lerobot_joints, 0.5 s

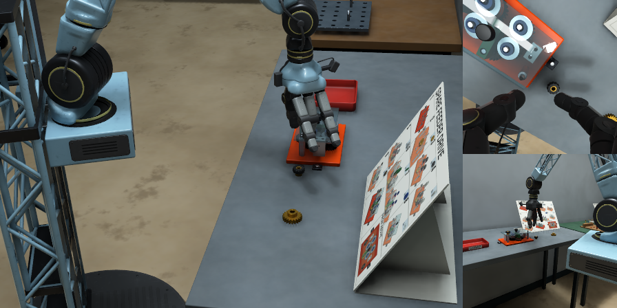R joints 23 19 9 121 -4 41 66, 578 -142 115, 1 0 -100, 22 -98 1, 40, tips 0 -33 175, 30 120 161, 0 31 178, -30 124 157. Torso joints 472. Camera 207 -1664 949, 11 86 -50, 99 -16 -5
{"j1.pos": 22.8, "j2.pos": 18.6, "j3.pos": 8.7, "j4.pos": 120.6, "j5.pos": -4.4, "j6.pos": 40.5, "j7.pos": 66.0, "grip.pos": 27, "thumb_x.pos": 0.0, "thumb_y.pos": -32.9, "thumb_z.pos": 175.4, "index_x.pos": 30.3, "index_y.pos": 120.2, "index_z.pos": 161.0, "middle_x.pos": 0.0, "middle_y.pos": 30.8, "middle_z.pos": 177.5, "ring_x.pos": -30.3, "ring_y.pos": 124.5, "ring_z.pos": 157.3, "t1.pos": 471.9}

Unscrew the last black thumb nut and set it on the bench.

{"j1.pos": 10.8, "j2.pos": 16.9, "j3.pos": 3.2, "j4.pos": 118.0, "j5.pos": -1.1, "j6.pos": 44.8, "j7.pos": 112.9, "grip.pos": 26, "thumb_x.pos": 0.0, "thumb_y.pos": -33.0, "thumb_z.pos": 175.3, "index_x.pos": 30.3, "index_y.pos": 124.9, "index_z.pos": 156.5, "middle_x.pos": 0.0, "middle_y.pos": 30.9, "middle_z.pos": 177.5, "ring_x.pos": -30.3, "ring_y.pos": 125.2, "ring_z.pos": 156.5, "t1.pos": 471.1}
